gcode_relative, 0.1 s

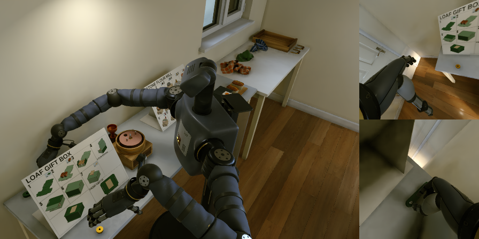R 696 -221 862, 0 0 -100, 76 65 0, 12, tips 15 28 125, 15 65 126, 6 44 74, -10 40 66, -22 39 60. L 455 284 1138, 0 0 -100, -98 18 0, 96, tips 15 28 114, 21 -121 114, 4 -122 115, -13 -122 112, -29 -118 91. Base. Camera 496 837 1954, -31 -73 -61, -94 34 7

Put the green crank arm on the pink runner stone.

T1 G91 G1 X0.1 Y0.0 Z-7.4 A0.0 B0.0 C0.0 S11.2
